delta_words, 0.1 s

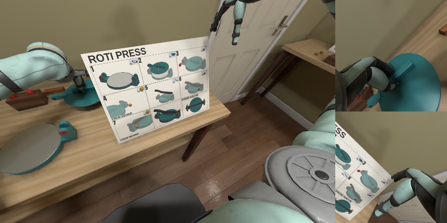R 175 132 400, 0 100 0, -39 0 92, 81, tips 13 -10 103, 18 89 104, 3 89 105. L -331 367 384, 0 100 0, 46 0 -89, 11, tips 12 -28 104, 18 -51 105, 3 -52 104. Base. Camera 438, 5 79 61, 100 -7 0

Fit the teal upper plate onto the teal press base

R right 0 L left 11 up 24 near 28 tipaway 0 close 11t501483494i499512495m500505498 B500500500
